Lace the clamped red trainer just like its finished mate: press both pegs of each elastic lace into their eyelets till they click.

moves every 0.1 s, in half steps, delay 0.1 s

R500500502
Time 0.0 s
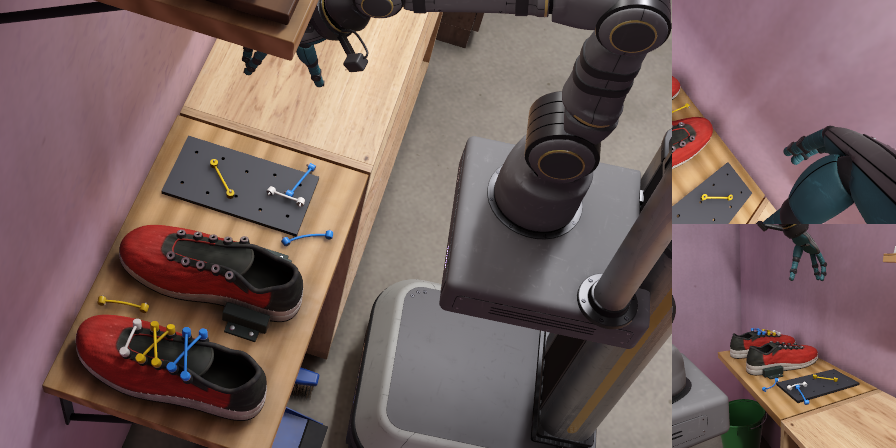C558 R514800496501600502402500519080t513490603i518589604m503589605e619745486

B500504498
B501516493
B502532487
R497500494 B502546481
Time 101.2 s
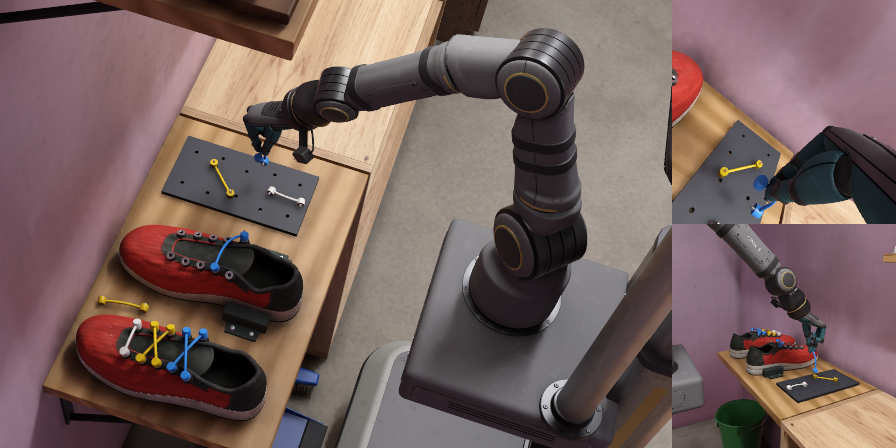C558 R509850501501600501413501549000t512535606i513546606m506537554e591755466

R446444477502478500500
R431428465502468498500
R425426443504450498500
R429434417506432499500
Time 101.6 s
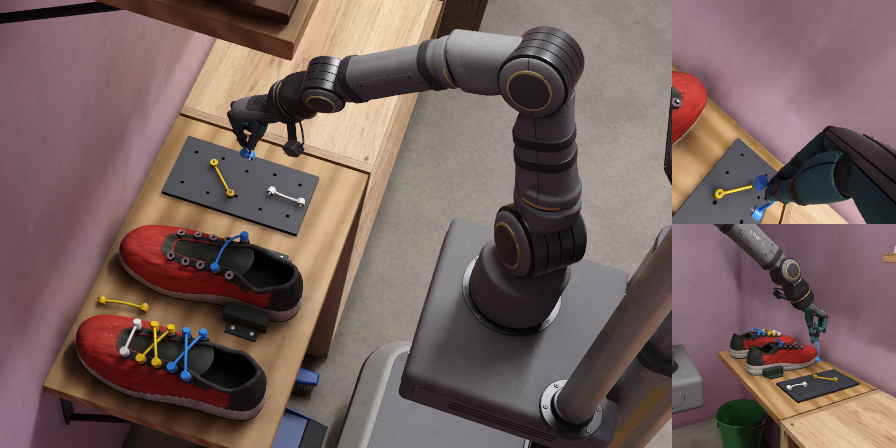C558 R501842498502600503408500539000t512535606i513546606m506537554e591755468

R444458388508416501500e500520548
R460482372508410501500e497526556
R476508367508418503500
R487526376506434503500
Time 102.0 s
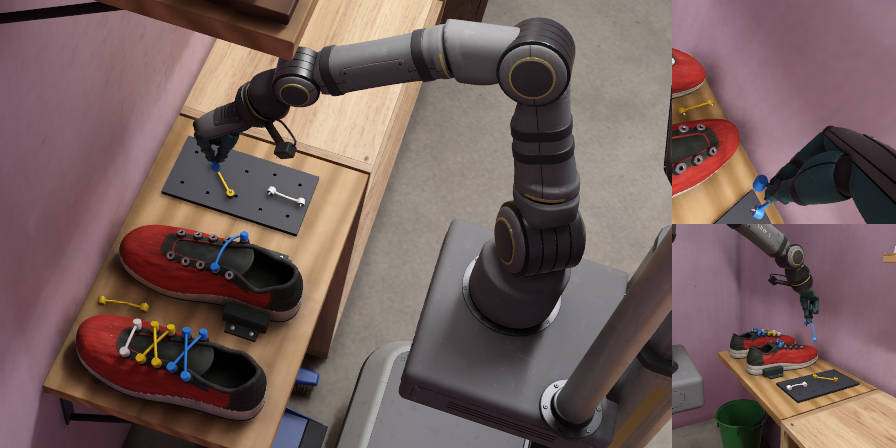C558 R492834481500600508400501497000t512535606i513546606m506537554e591758474

R497544401504454502500
R500552432502472502500
R504554460
R506546478
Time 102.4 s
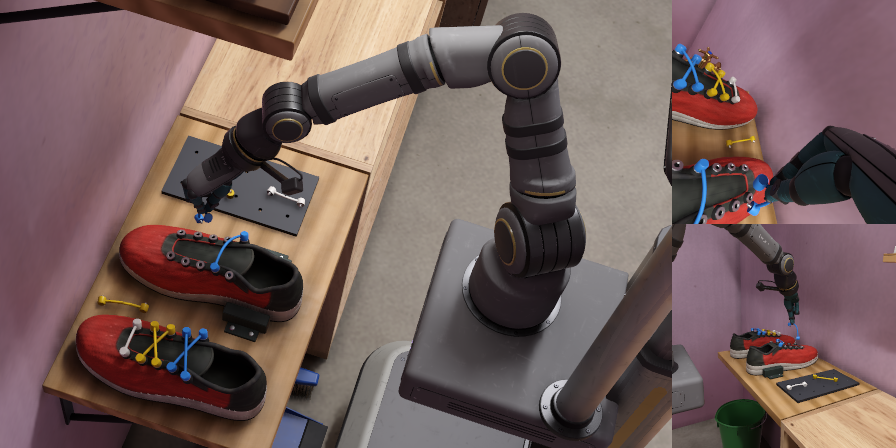C558 R491840463496599511406500465000t512535606i513546606m506537554e587761479

R512532479
R518518476
R523510468
R523508466
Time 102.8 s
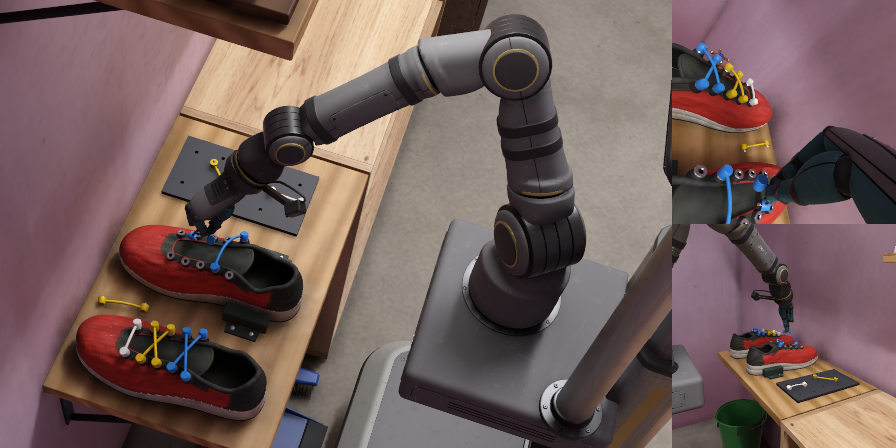C558 R492846458495599510407500464000t512535606i514546606m506537554e585761478

R523510466
R521514468
R519522470
R516526475
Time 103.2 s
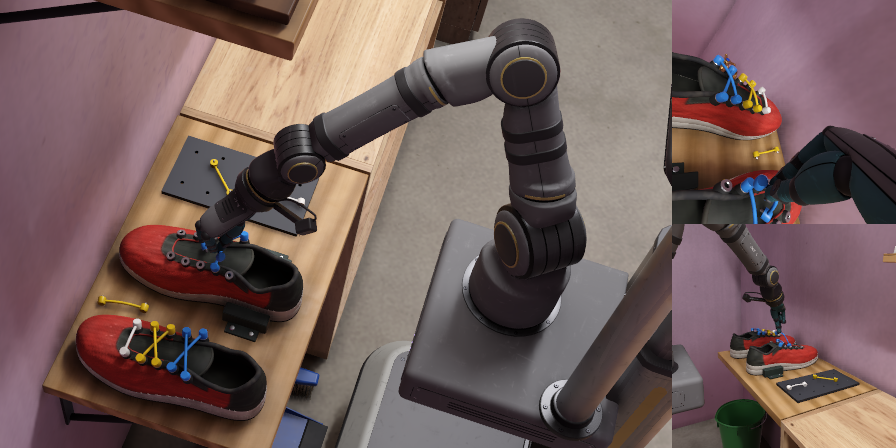C558 R496848453495599511407500464000t512535606i514546606m506537554e587758473

R511520485
hold
hold
hold
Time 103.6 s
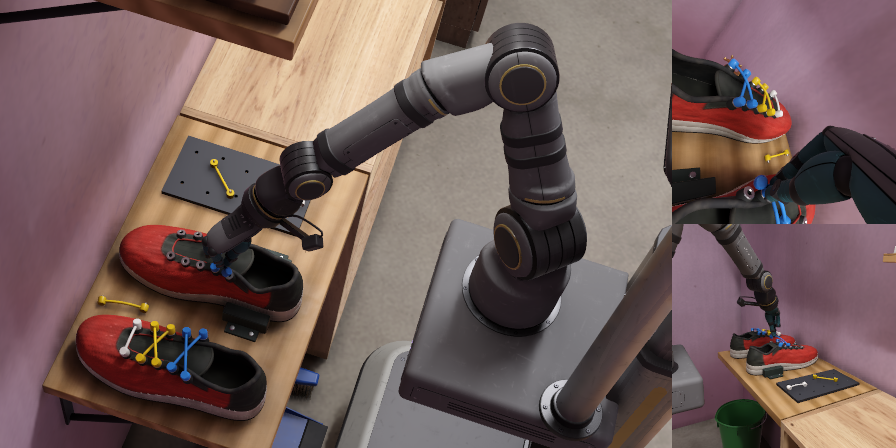C558 R498852449496599510407500464000t512535606i514546606m506537554e586758471

hold
R502500502
R506502503
R508504505
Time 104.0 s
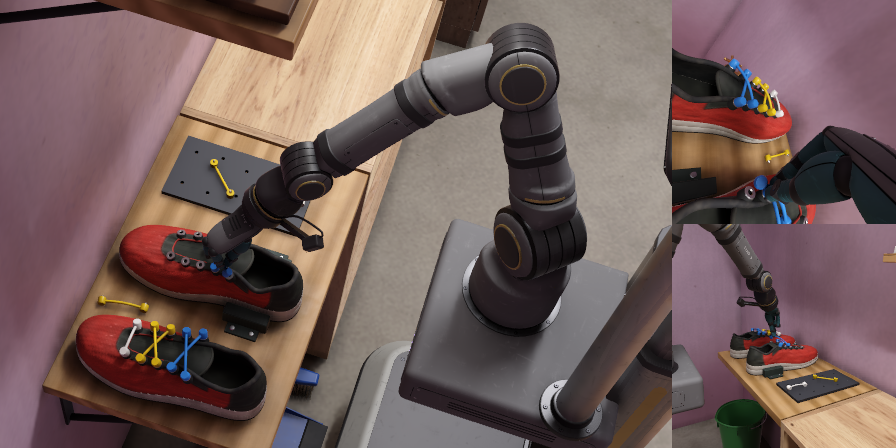C558 R498852449496599510407500464000t512535606i514546606m506537554e586758471

R510504505
hold
hold
hold
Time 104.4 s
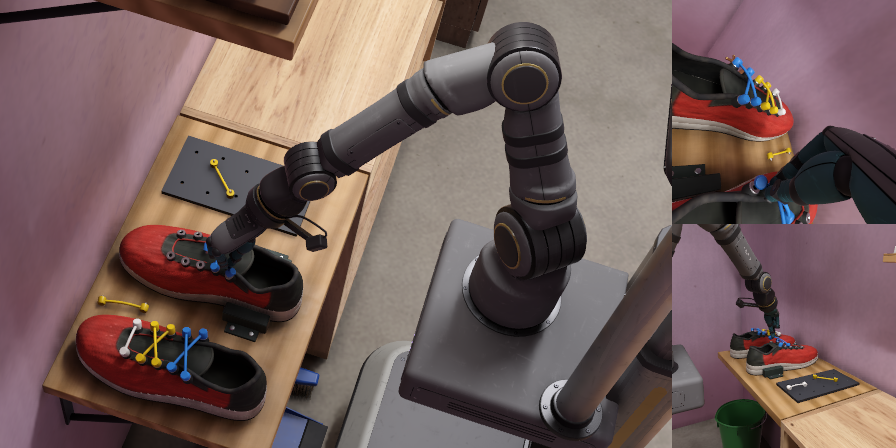C558 R500852450496599510407500464000t512535606i514546606m506537554e587758471

hold
hold
R502504502
R504508502
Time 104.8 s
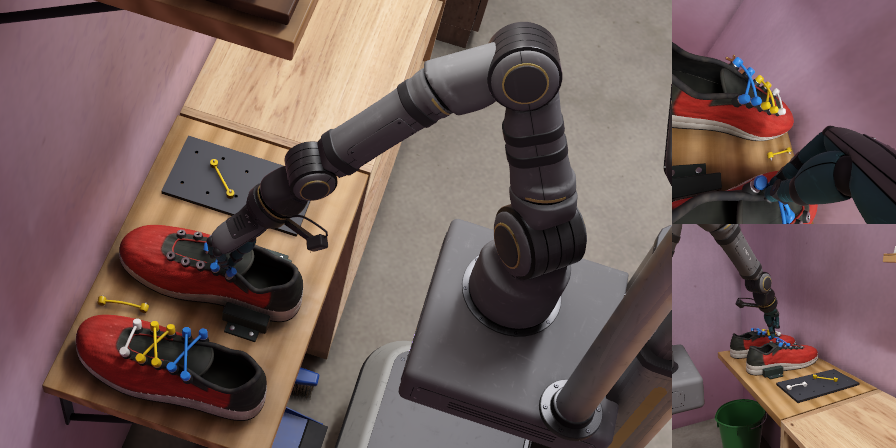C558 R500852450496599510407500464000t512535606i514546606m506537554e587758471

R504508502
R500506500
R496502500
R494500497
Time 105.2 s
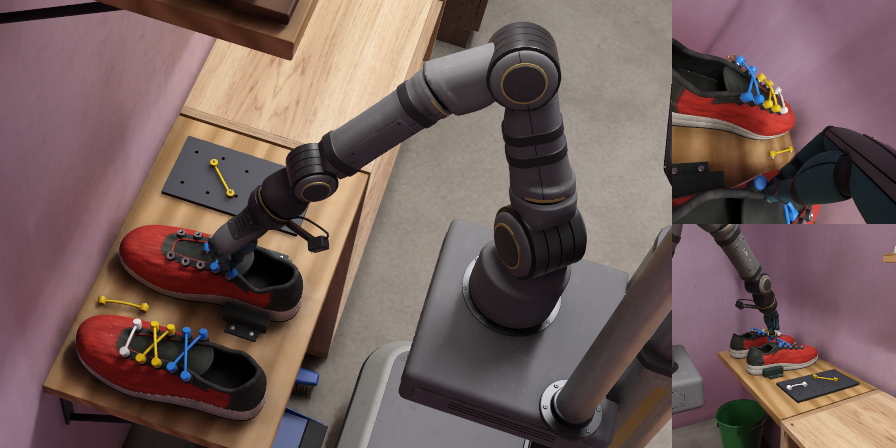C558 R500854450496599510407500464000t512535606i514546606m506537554e586758471

R494500497
hold
hold
hold
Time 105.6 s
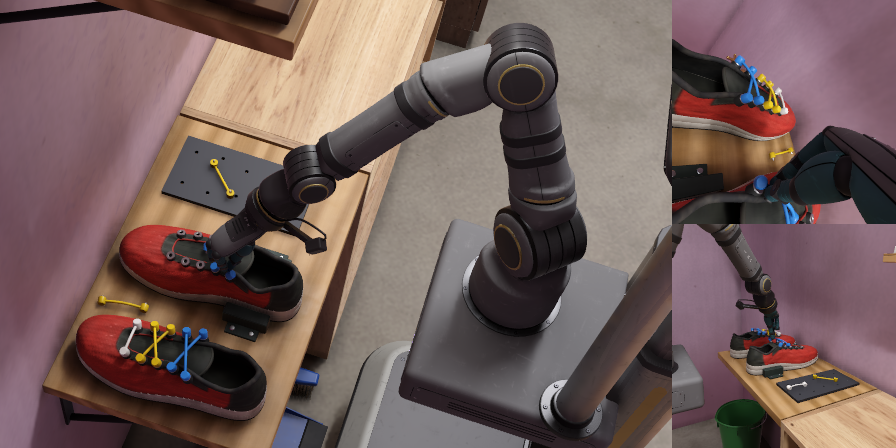C558 R500854449496599510407500464000t512535606i514546606m506537554e585758471

hold
hold
hold
R498492500
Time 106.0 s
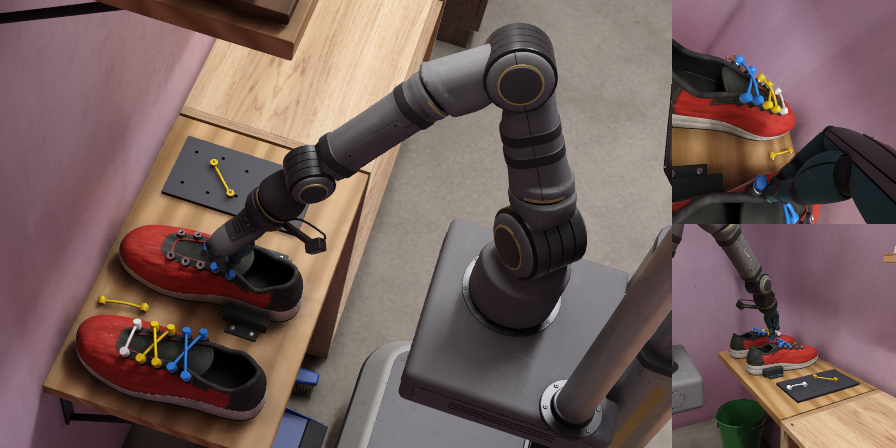C558 R500854450496599510407500464000t512535606i514546606m506537554e585758471

R498486498
R500484500
R502488502
R504494504
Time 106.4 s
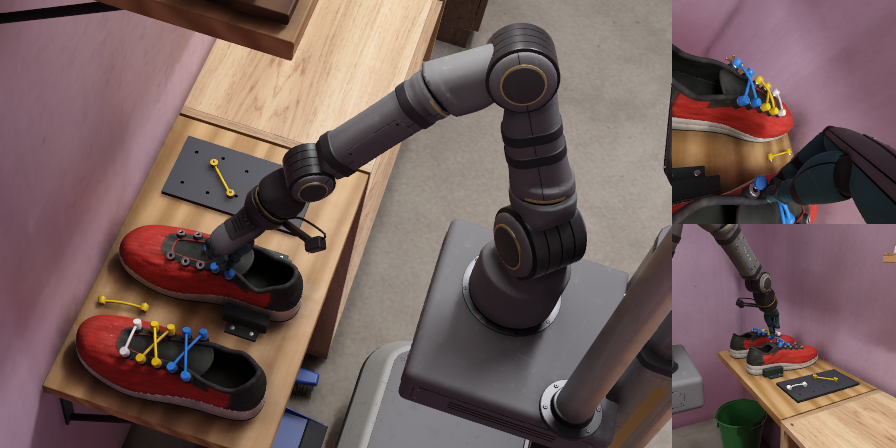C558 R499853449496599511407500464000t512535606i514546606m506537554e586758471

hold
hold
hold
hold
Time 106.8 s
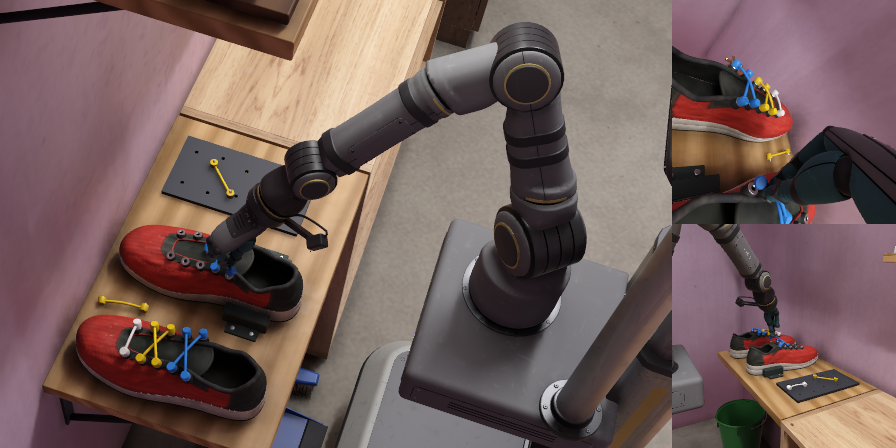C558 R500852450496599510407500464000t512535606i514546606m506537554e587757471

R502504504
R503510506
R503512506
R502512504
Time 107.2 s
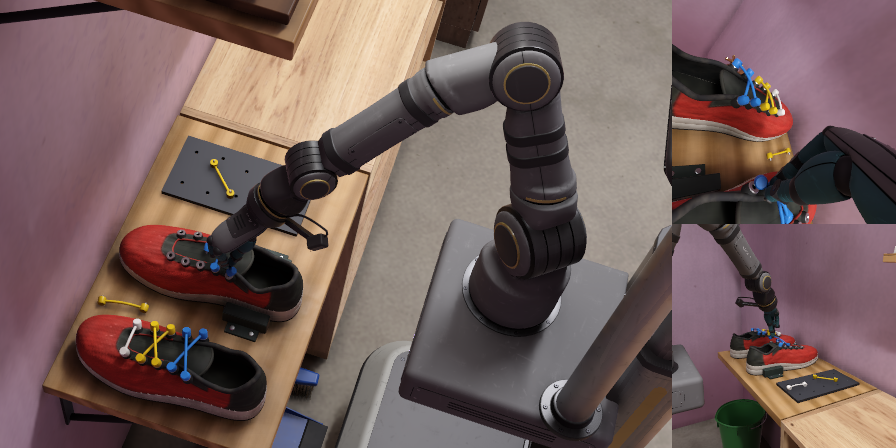C558 R500852450496599510407500464000t512535606i514546606m506537554e587757471

hold
R498504500
R494500497
R492498495
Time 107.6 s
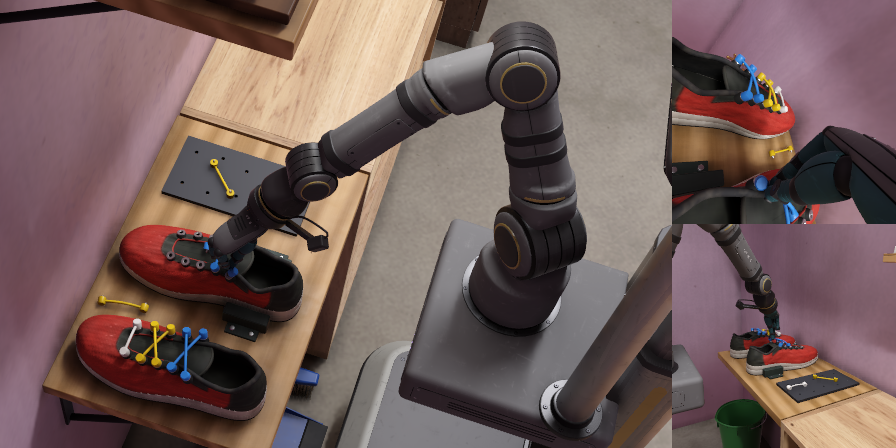C558 R500854450496599510407500464000t512535606i514546606m506537554e586758472

hold
Rt501510497i502490497
Rt501509497m500500501
Rm500500502
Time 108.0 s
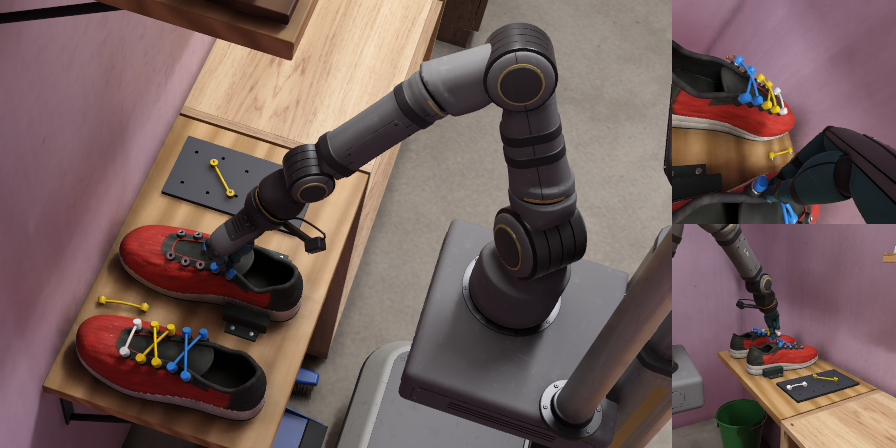C558 R499854450496599510407500464000t512535606i514546606m506537554e585758471

hold
hold
Ri501491497
Ri501492497m500500501
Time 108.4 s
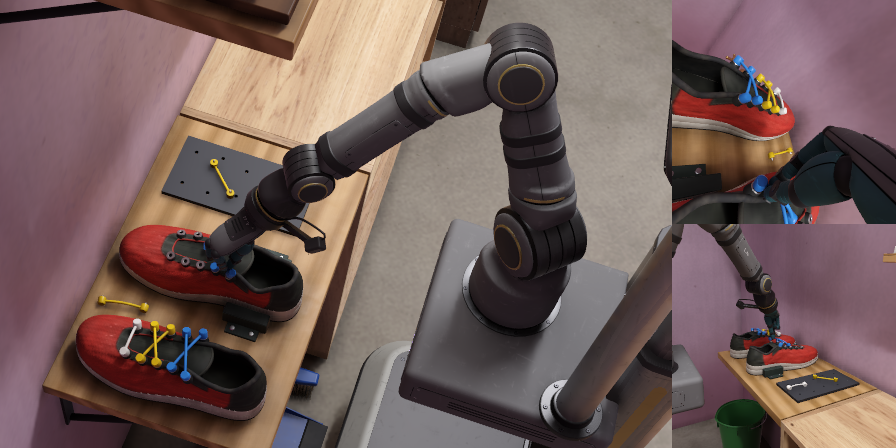C558 R499854450496599510407500464000t513534606i514545606m506537556e585758471

Rt500503499i500497499m500499503
R498500500t500496499i499505500m500500504
Rt500492499i498511501m500500505
Rt500492498i498512500
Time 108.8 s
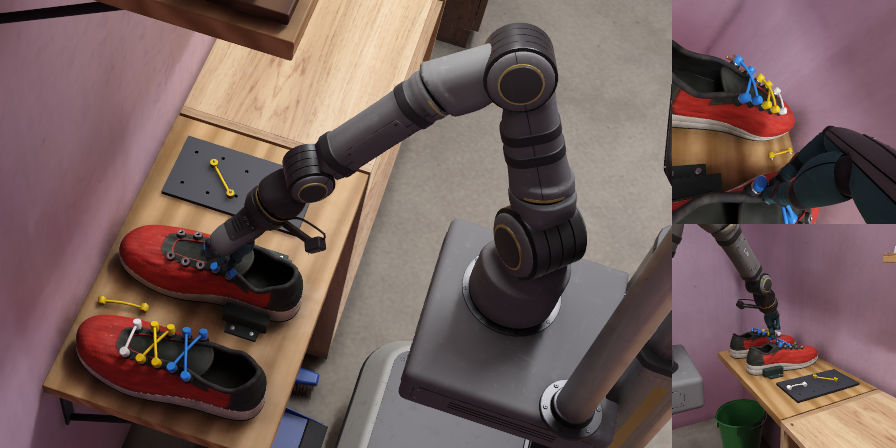C558 R499854450496599510407500464000t513532606i514545606m506537559e585758471

hold
Rt500498500i500503498
Ri500500499
R500496502
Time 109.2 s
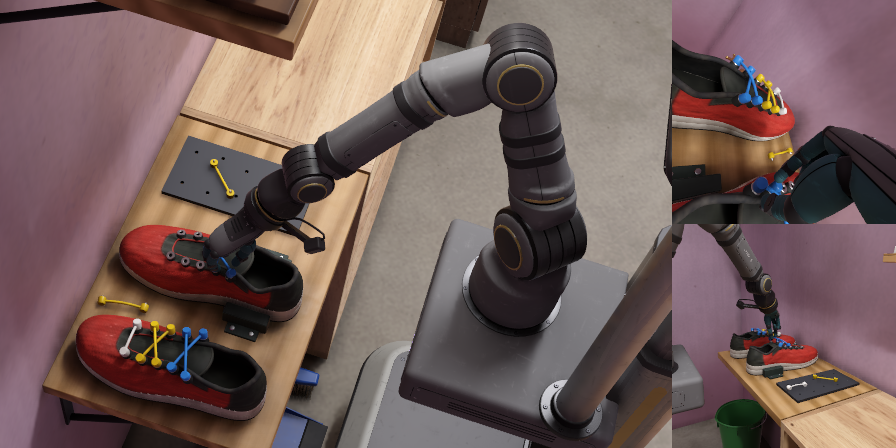C558 R499854450496599510407500464007t513525604i512554606m506537562e585758471

R500490502
R500484502500506498500
R502480502499522494500
R504482500499544490500
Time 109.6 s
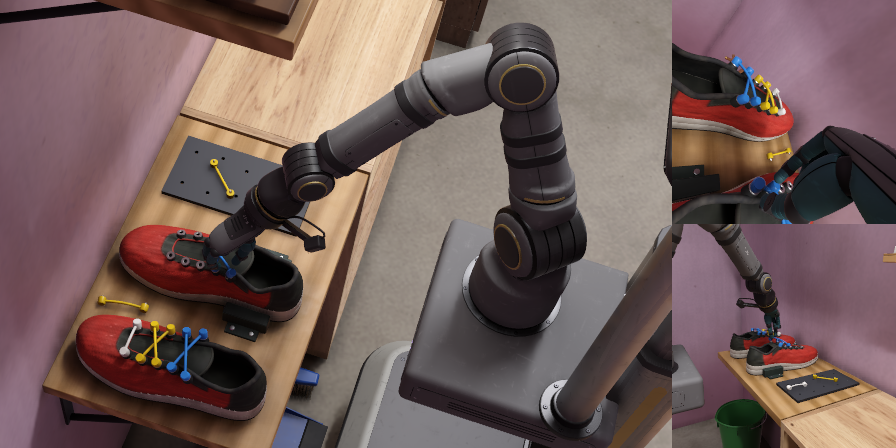C558 R499852450496599511407500464007t513526605i513553605m506537562e586758471

R506486503497568488500e502476408
R508490503495586486500e500482414
R508492505493600485500
R507494507491606487500
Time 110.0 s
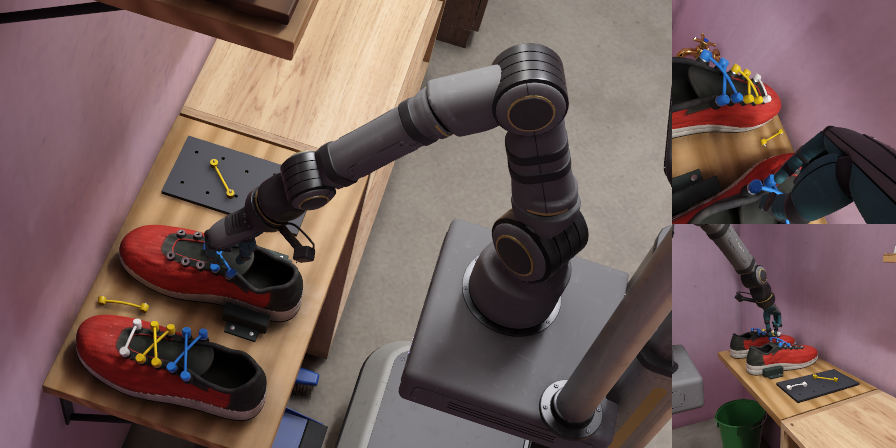C558 R500851450504599509401505489007t513526605i513553605m506537562e586754458

R509496509489610487500
R511496509487606489500
R511498507487594491500
R510500505491576493500
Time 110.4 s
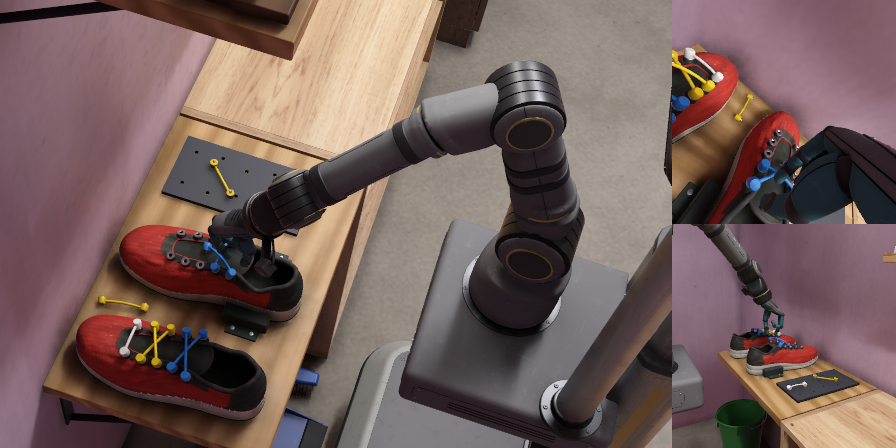C558 R501850452515599495417516553007t513526605i513553605m506537562e584754452

R506500503494548495500
R504500502
hold
hold
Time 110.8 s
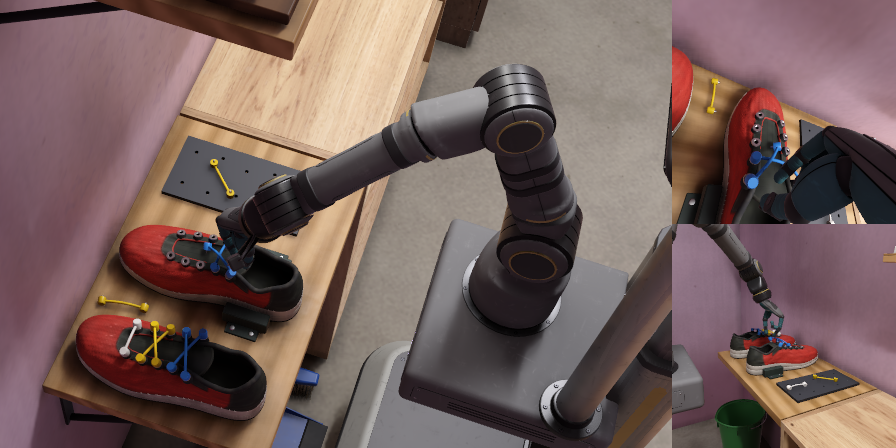C558 R502850452515598485440521578007t513526605i513553605m506537562e581755452

hold
R498500482502500502500
R497500464504500504500
R500504460
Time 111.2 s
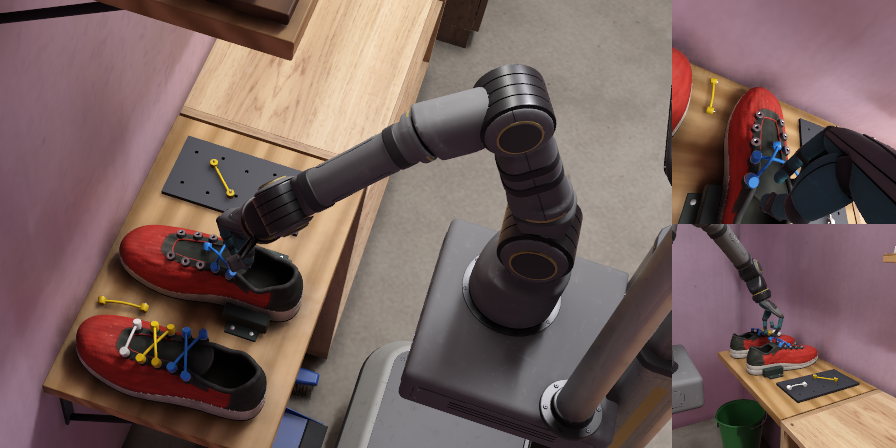C558 R502850451514598485441520578007t513526605i513553605m506537562e581755452

R501510470
R499514486504500504500
R494514495506500505500
R492510501509500507500
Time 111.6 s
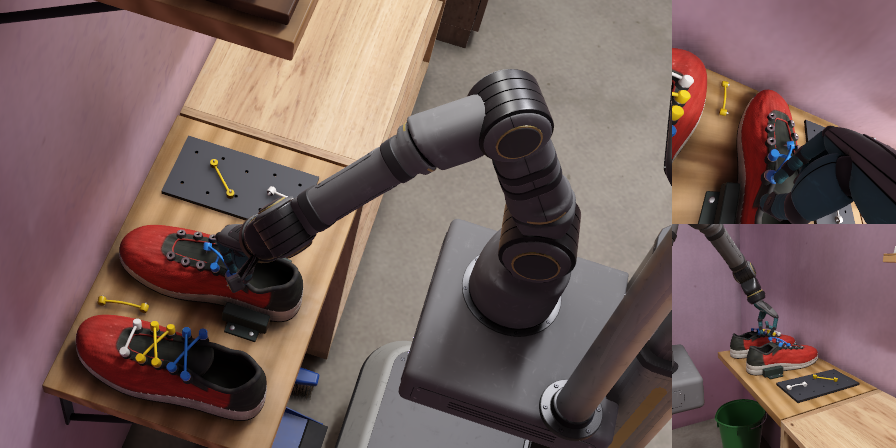C558 R502851446512598488440517578007t513526605i513553605m506537562e580755450

R490508503511500509500
R492508501511500509500
R494508501509500509500
hold
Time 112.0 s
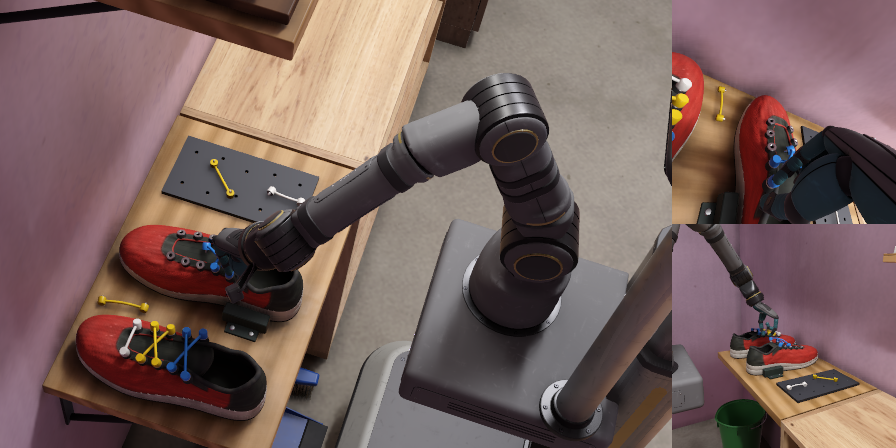C558 R500852446507600494440509579006t513526605i513551605m506537562e578756449

R500504502i500504501
R500498500
R500494500i499506501
R498494500i499506501
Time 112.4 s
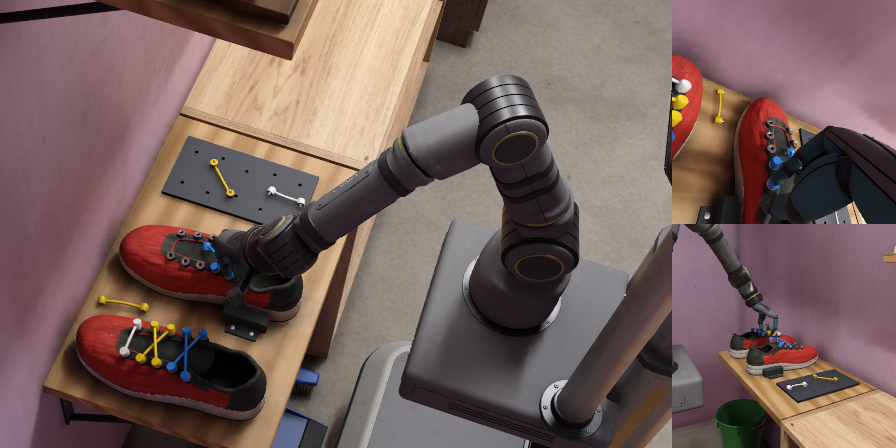C558 R500852446505600495440507579006t513526605i513551605m506537562e578756448

Ri499505501
R500502502i500501500
R504508502i500498500
R504510502
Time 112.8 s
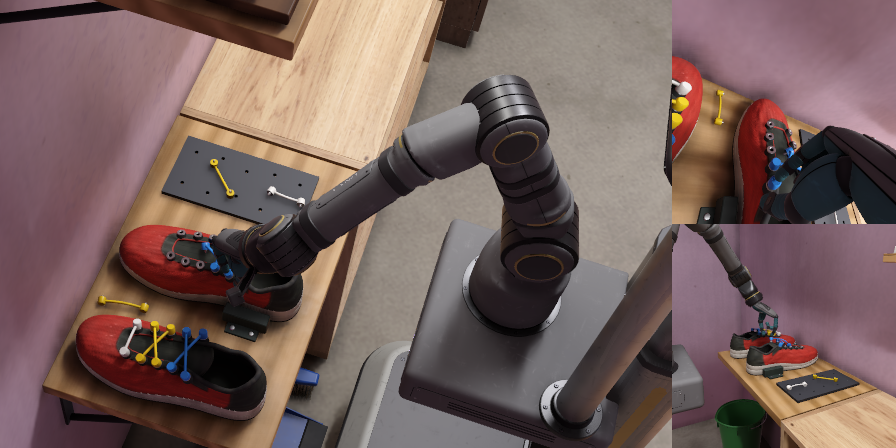C558 R500852446505600495439507579008t513526605i513555606m506537562e578756448

R504512502i500498500
R500512504i500501500
R499510506
R497508506i499504501
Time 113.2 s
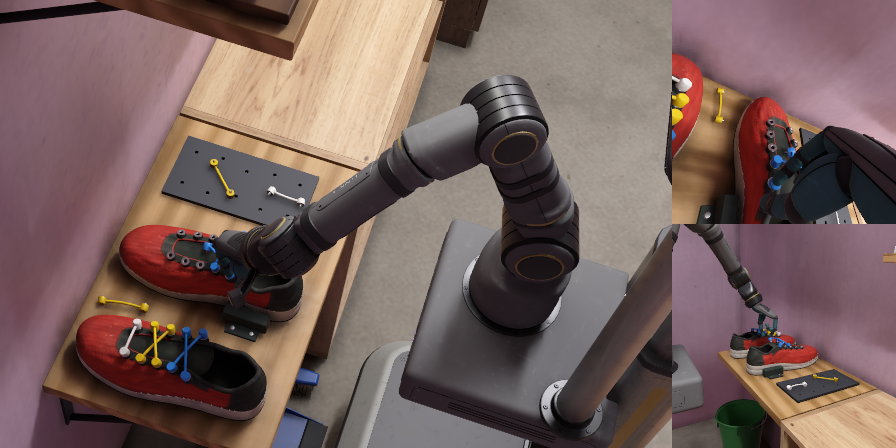C558 R500853446505600495439507579005t513526605i513549604m506537562e578756448

R499508506i499506502
Ri499508503
R504508504i499510503
Ri498511503
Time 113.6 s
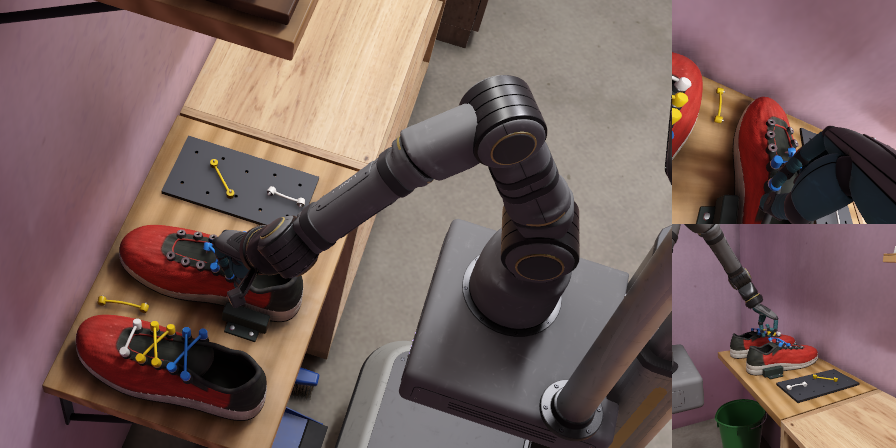C558 R500853447505600495439507579004t513526605i514547604m506537562e578756448

R504510502i498513503
R502512504i498514503
R501514506i498515503
Ri498516503
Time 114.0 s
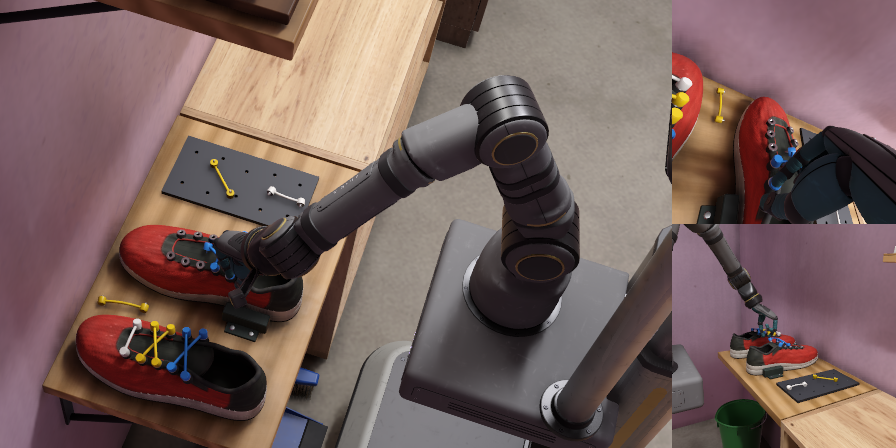C558 R500853446505600495439507579004t513526605i514548604m506537562e578756448

Ri497517503
Ri497518503
Ri497519503
Ri497521503
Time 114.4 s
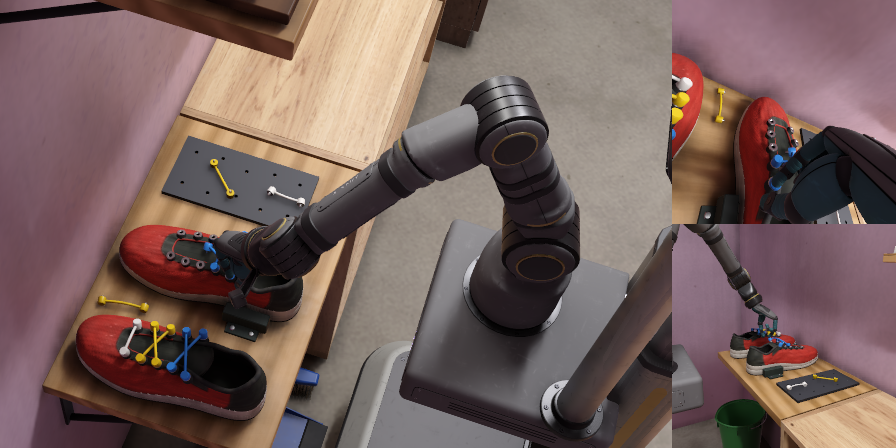C558 R500853446505600495439507579004t513526605i514548604m506537562e578756448

Ri497522503
R499510506i497523503
R497504506i497524502
R496496504i497525502
R496490504i497525502
R496490502i497519501
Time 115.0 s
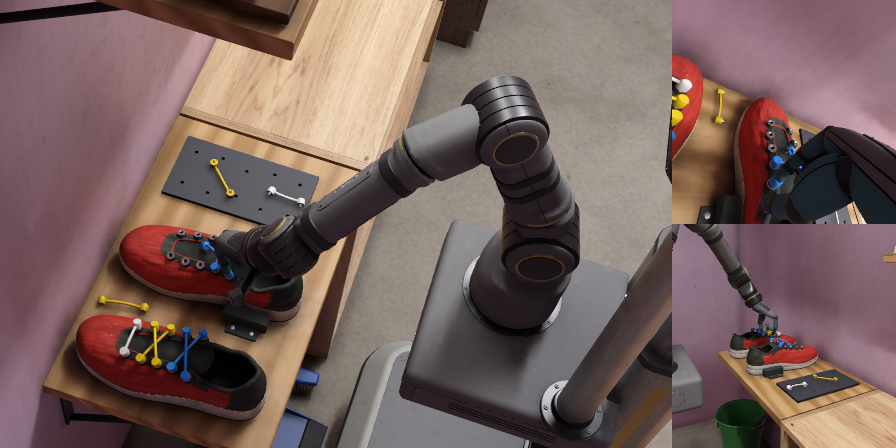C558 R500853446505600495439507579011t513526605i512563606m506537562e578756448

R496486500i500494500
Ri502483499
R500498502i503482499
R502504504
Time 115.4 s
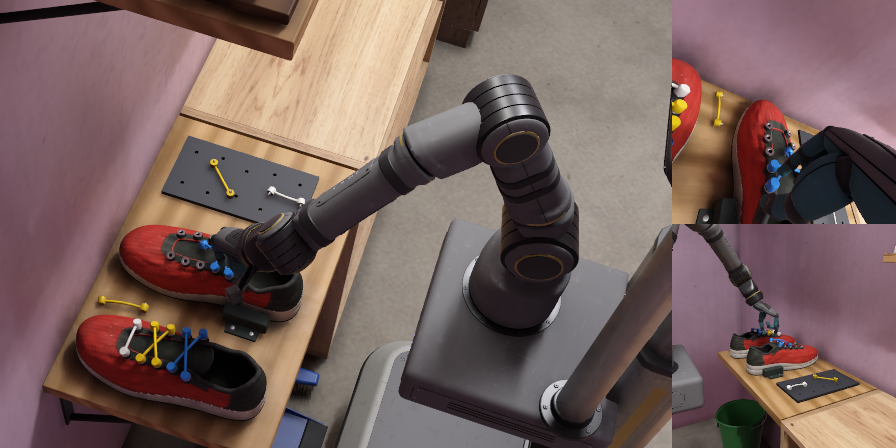C558 R499851446506600495440507579011t513526605i512561606m506537562e579756448

R502510504
R502512504
R502512504i500499500
R502510504
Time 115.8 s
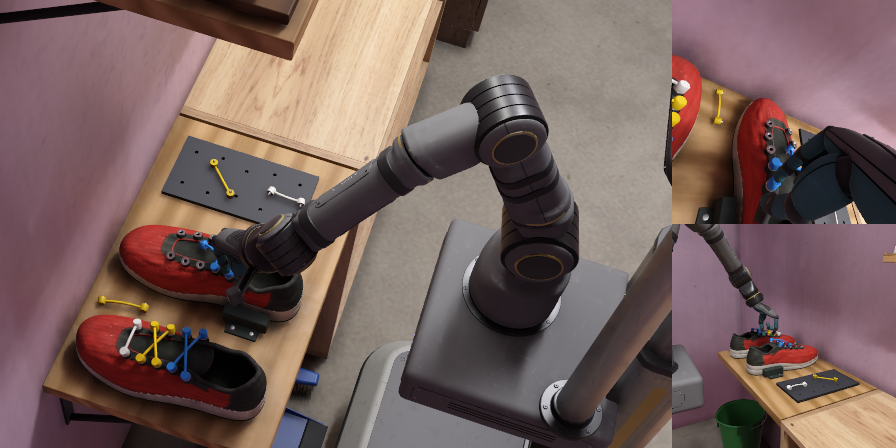C558 R500853447506600495439507579007t513526605i513554606m506537562e578756448

R502508504
R502508504
R502508504i499502500
R502510504
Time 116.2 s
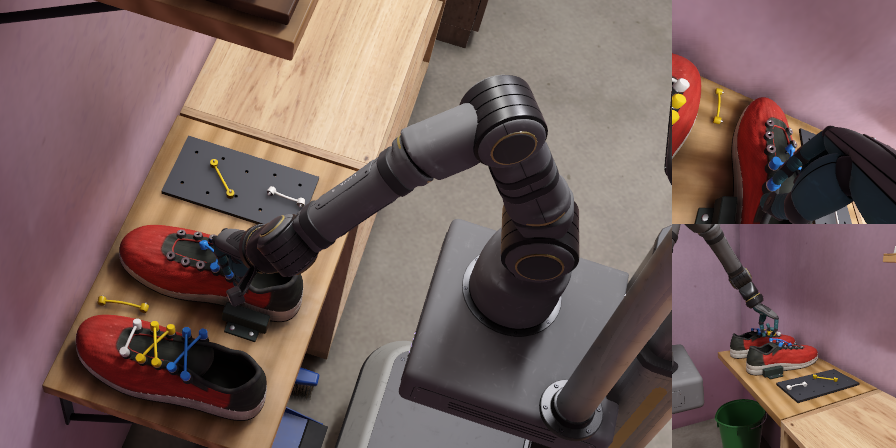C558 R500853447505600495439507579005t513526605i514551605m506537562e578756448

Ri499504501
R504510502i499505501
R504512502
Ri499507502
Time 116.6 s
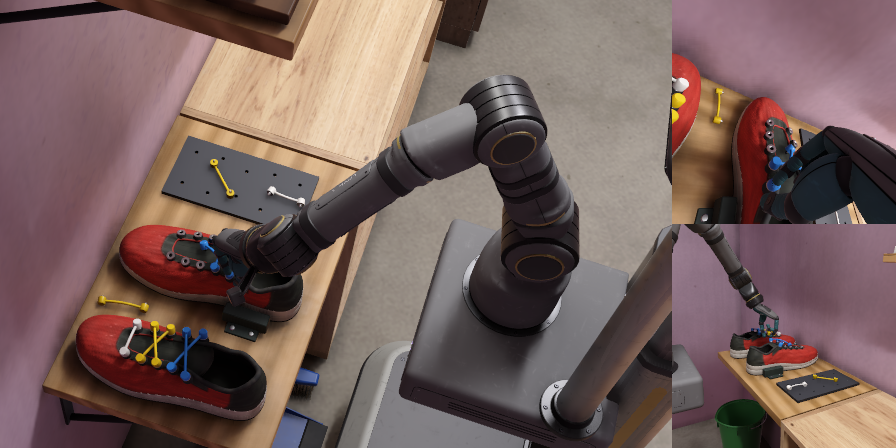C558 R500853447505600495439507579005t513526605i513550604m506537562e578756448

Ri498507502
hold
Ri498509503
hold
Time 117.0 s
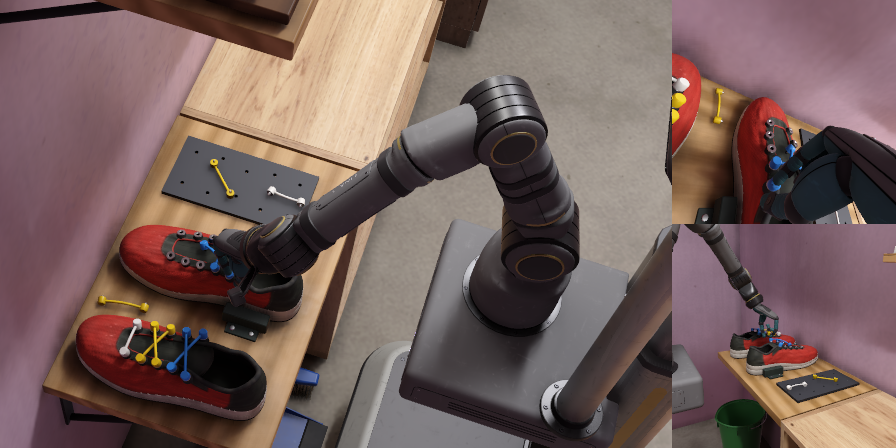C558 R500853447505600496439506579005t513526605i513550604m506537562e578756448

Ri498510503
R504514504i498510502
Ri498510502
R504508502i498510501
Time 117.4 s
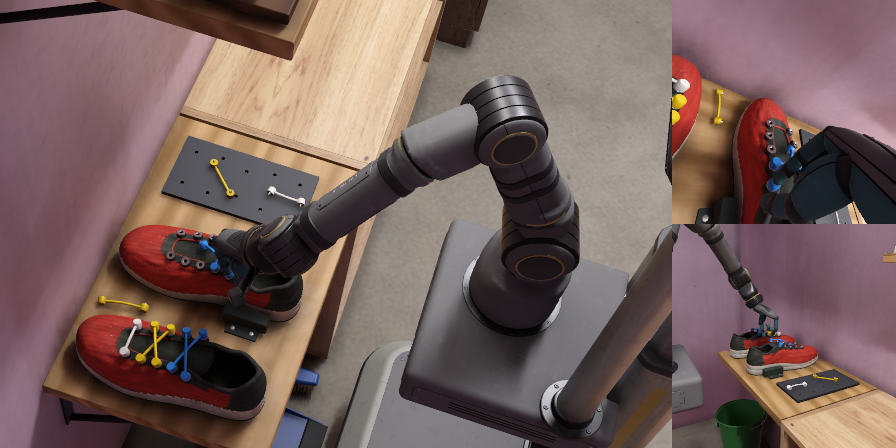C558 R500853447505600496439506579006t513526605i513551606m506537562e578756448

R504500498i498510501
R506492505i498510501
R507484515
R507480529
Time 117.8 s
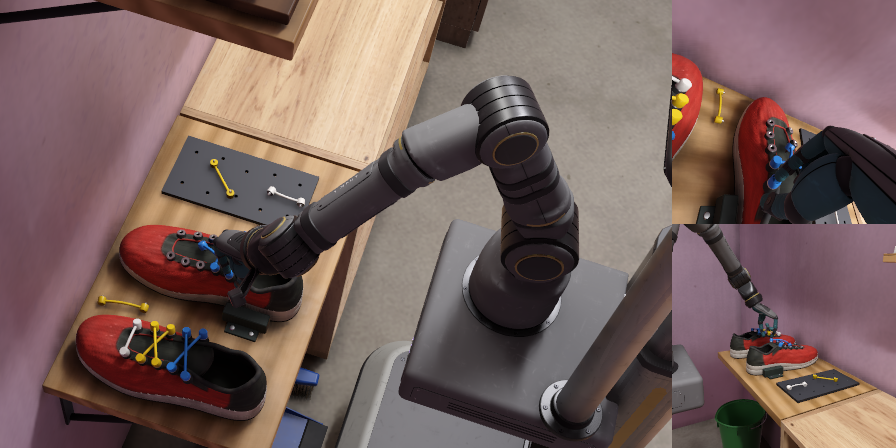C558 R500853447505600495439507579009t513526605i512558607m506537562e578756448

R511482537i501496499
R509488533i501493499
R506494521i501493499
hold
